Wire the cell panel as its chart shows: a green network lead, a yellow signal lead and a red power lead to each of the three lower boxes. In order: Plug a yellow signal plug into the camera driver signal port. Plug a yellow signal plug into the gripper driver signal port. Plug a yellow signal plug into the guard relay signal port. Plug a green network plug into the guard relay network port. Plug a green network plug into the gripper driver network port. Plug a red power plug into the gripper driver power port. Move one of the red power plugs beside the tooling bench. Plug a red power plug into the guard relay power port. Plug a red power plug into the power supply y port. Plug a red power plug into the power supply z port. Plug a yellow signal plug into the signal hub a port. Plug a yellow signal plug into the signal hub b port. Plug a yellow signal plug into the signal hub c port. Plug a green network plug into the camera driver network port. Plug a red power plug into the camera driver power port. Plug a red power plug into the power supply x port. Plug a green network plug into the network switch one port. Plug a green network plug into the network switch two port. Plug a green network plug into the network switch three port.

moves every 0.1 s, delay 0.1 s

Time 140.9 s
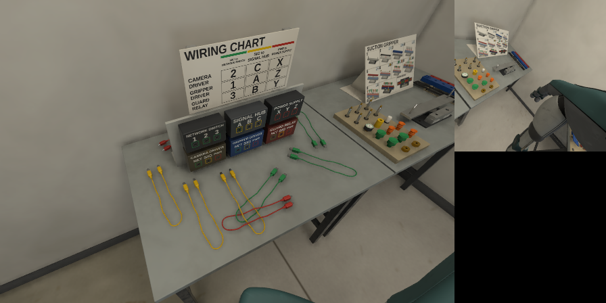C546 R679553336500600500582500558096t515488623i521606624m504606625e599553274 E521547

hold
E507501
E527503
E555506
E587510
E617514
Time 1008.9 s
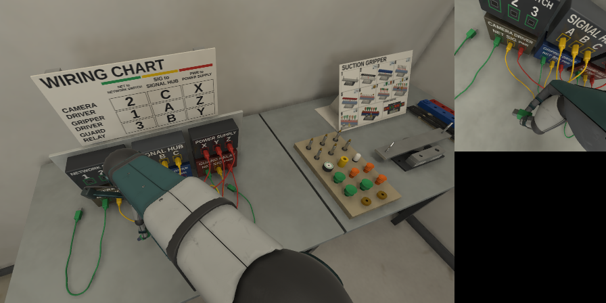C548 R450641302494580440508560579002t515536624i516559625m507545563e515552252 E553549

hold
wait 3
R501500500
B499500499
R501500500 B498500499
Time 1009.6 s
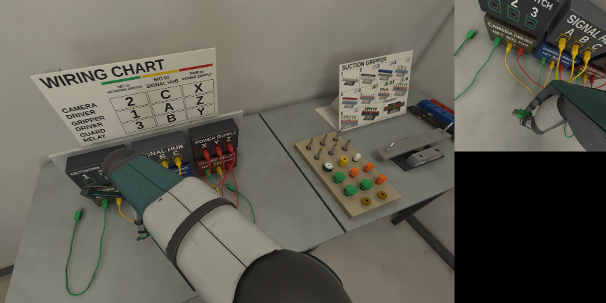C548 R450641302494580440508560580002t515536624i516559625m507545563e515552252 E553549

R501500501 B498500499
R502500501 B498500499
B497500498
R502500501 B496500498
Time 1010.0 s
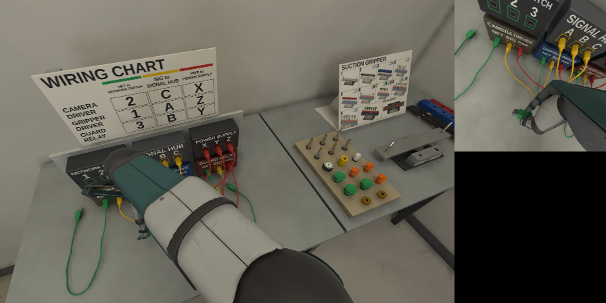C548 R450641302494580440508560580002t515536624i516559625m507545563e515552252 E553549

R502500501 B496500498
R503500502500499500500 B496500497
R503499502 B495500497
R503499501 B495500497
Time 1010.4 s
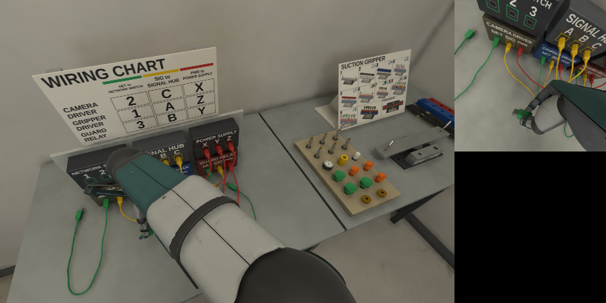C548 R451641303494580440508560580002t515536624i516559625m507545563e515552252 E553549

R502500501 B494500497
R503500502 B494500496
R503500502500499500500 B494500496
R503500501 B493500496
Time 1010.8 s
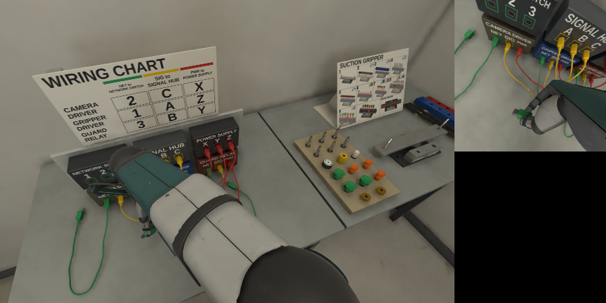C548 R452641304494580440507560580002t515536624i516559625m507545563e516552252 E553549

R503500501500499500500 B492500496
R503499502 B492500495
R504499503500499500500 B492500495
R505500503 B492500495
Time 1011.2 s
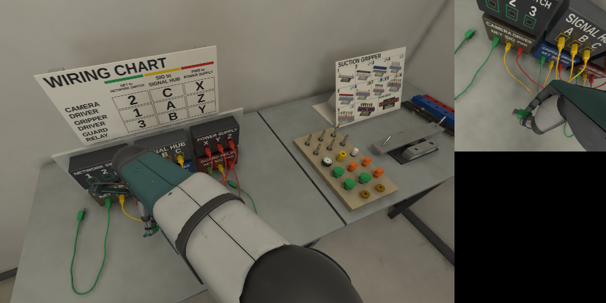C548 R454641305495580440506560580002t515536624i516559625m507545563e516552252 E553549

R504500502500499500500 B491500495
R504500502 B491500495
R504499503500499500500 B490500495
R504500503500499500500 B490500494
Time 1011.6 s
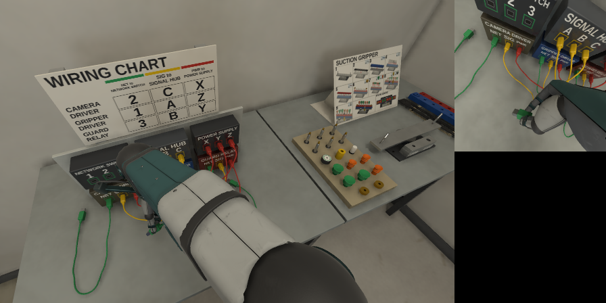C548 R455641306496580440505560580002t515536624i516559625m507545563e517552253 E553549

R504500503500499500500 B489500494
R505500503500499500500 B489500494
R505499503500498500500 B489500494
R505499503 B488500493
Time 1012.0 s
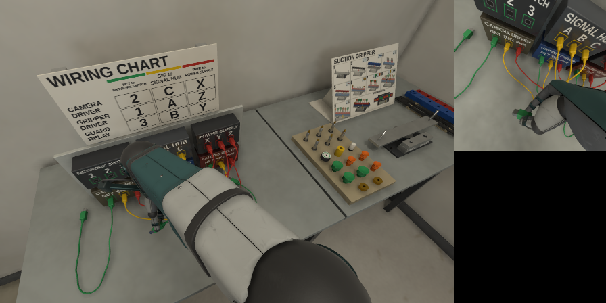C548 R457641307497580440504560580002t515536624i516559625m507545563e518552253 E553549

R505500504500499500500 B488500493
R505500503500499500500 B488500493
R506500503 B487500493
R506499504500498500500 B487500492
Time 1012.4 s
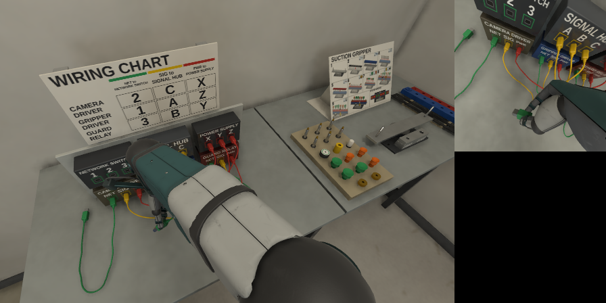C548 R459641309498580440502560580002t515536624i516559625m507545563e519552254 E553549

R505499504 B487500492
R505500504500498500500 B486500492
R506500504 B486500492
R505500503500499500500 B486500492
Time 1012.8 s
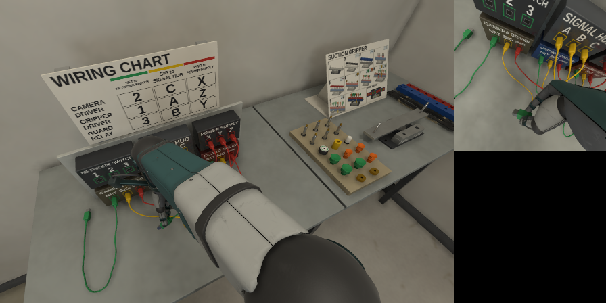C548 R461641310500580440501560580002t515536624i516559625m507545563e519551254 E553549

R506500504500498500500 B485500492
R506500505 B485500491
R505500504500498500500 B485500491
R507500505 B485500491
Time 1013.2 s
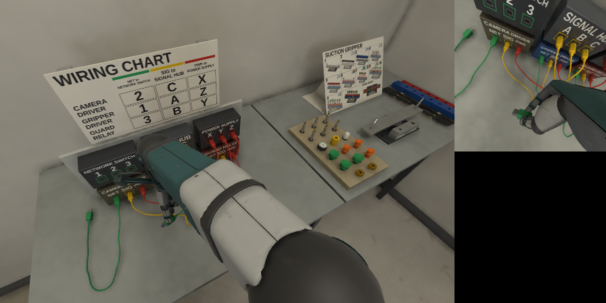C548 R464641312501580440499560580002t515536624i516559625m507545563e520552255 E553549

R507500505500498500500 B484500491
R506499504 B484500491
R506499504500498500500 B484500491
R506500505 B483500490
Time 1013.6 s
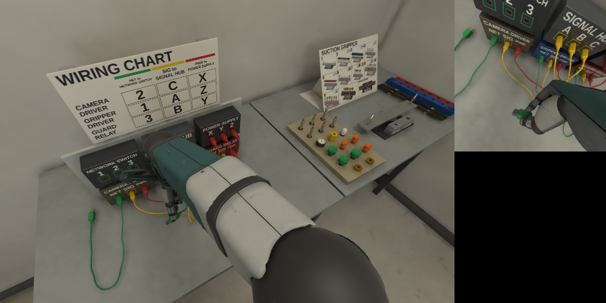C548 R467641314503580440497560580002t515536624i516559625m507545563e521552256 E553549

R506500505500498500500 B483500490
R506500505500498500500 B483500490
R506500505500498500500 B483500491
R507500505500498500500 B483500490
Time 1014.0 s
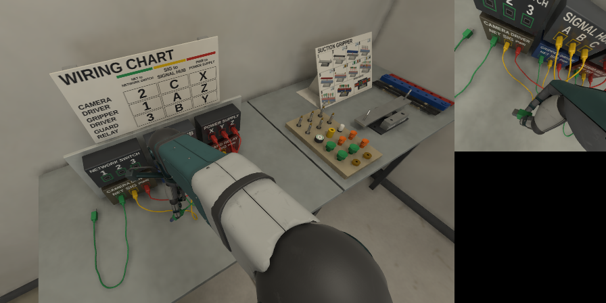C548 R469641316504580440495560580002t515536624i516559625m507545563e522552257 E553549

R506500505500498500500 B483500490
R507500506500498500500 B482500490
R506500506500498500500 B482500490
R506500505500498500500 B482500489
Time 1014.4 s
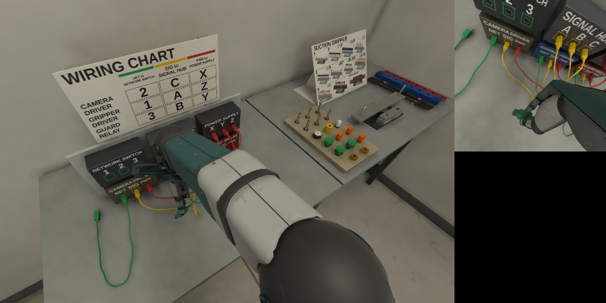C548 R472641318506580440492560579002t515536624i516559625m507545563e522552258 E553549

R507499505500498500500 B482500489
R507499506500498500500 B482500490
R505500506500498500500 B482500490
R505500506500498500500 B482500490
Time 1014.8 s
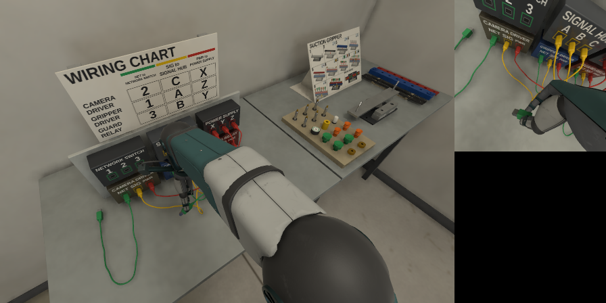C548 R474641321508580440490560579002t515536624i516559625m507545563e523553260 E553549

R507500506500498500500 B482500489
R507499506500498500500 B482500489
R507500506500498500500 B481500489
R506500506501498500500 B481500489
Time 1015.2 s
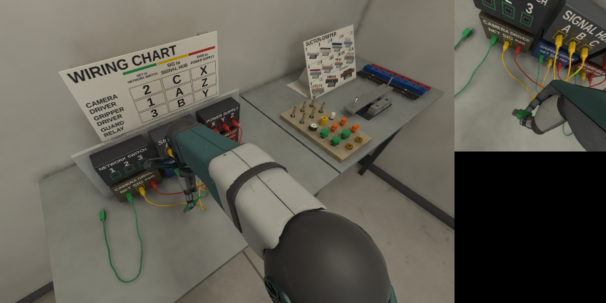C548 R477641324509580440488560579002t515536624i516559625m507545563e524553261 E553549

R505500506501498500500 B481500489
R506499506500498500500 B481500489
R506500506500498500500 B481500489
R505500506500498500500 B482500489
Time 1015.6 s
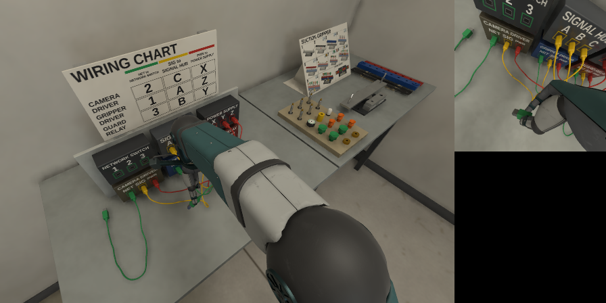C548 R479641326511580441485560579002t515536624i516559625m507545563e525554262 E553549

R506500507500498500500 B482500490
R506500507500497500500 B481500490
R505500506 B481500489
R505500506500498500500 B482500489
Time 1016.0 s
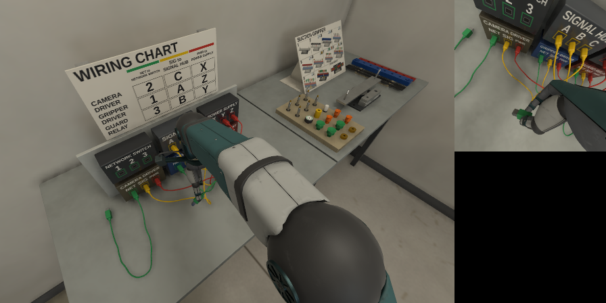C548 R482641329513580441483560578002t515536624i516559625m507545563e525555264 E553549

R507500507500498500500 B482500489
R506500507500498500500 B481500489
R505499505500498500500 B481500489
R505499506500498500500 B482500490
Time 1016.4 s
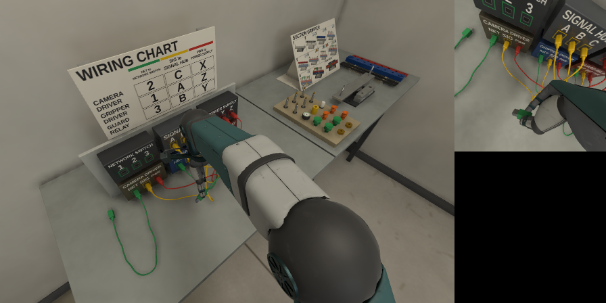C548 R484641332515580442480560577002t515536624i516559625m507545563e526556266 E553549

R505500507500498500500 B482500490
R505500507500498500500 B482500490
R505500506500498500500 B482500489
R505500506500498500500 B482500490
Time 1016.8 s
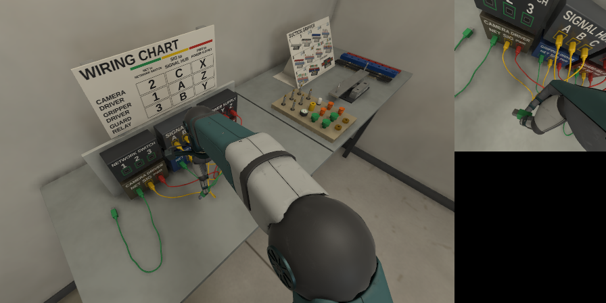C548 R486641335516580442478560577002t515536624i516559625m507545563e527557267 E553549

R505500506500498500500 B482500490
R504500506500498500500 B483500490
R505499506500498500500 B483500490
R505499507500498500500 B483500490
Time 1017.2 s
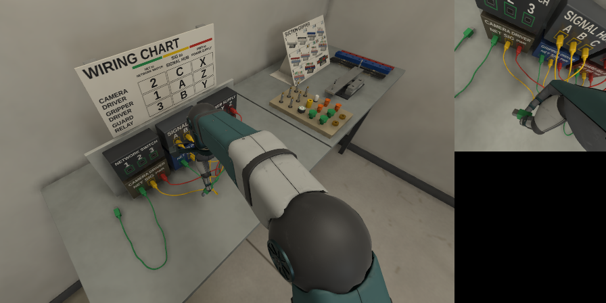C548 R488641337518580443476560576002t515536624i516559625m507545563e527559269 E553549

R504500506500498500500 B483500490
R504500506500498500500 B483501490
R504500506501498500500 B483500491
R504500506501498500500 B483500492
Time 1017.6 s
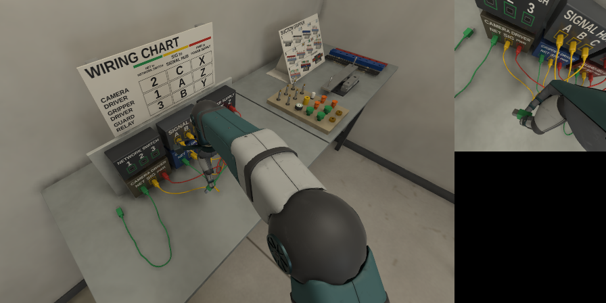C548 R490641340520580443474560575002t515536624i516559625m507545563e527560271 E553549

R502500505500498500500 B484500491
R504500506500498500500 B484501490
R505500507500498500500 B484500491
R504500506500498500500 B484500492
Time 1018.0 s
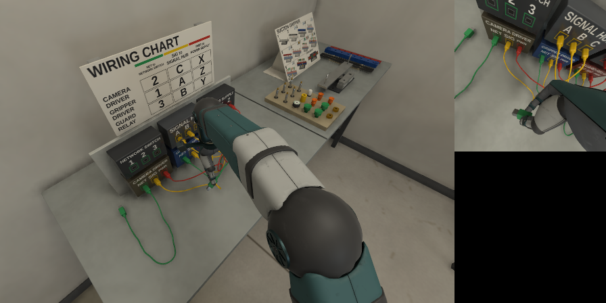C548 R492641343521580444471560575002t515536624i516559625m507545563e528562272 E553549

R501499505500498500500 B485500492
R503499506500498500500 B485500491
R504500506500498500500 B486500492
R504500505 B486500492
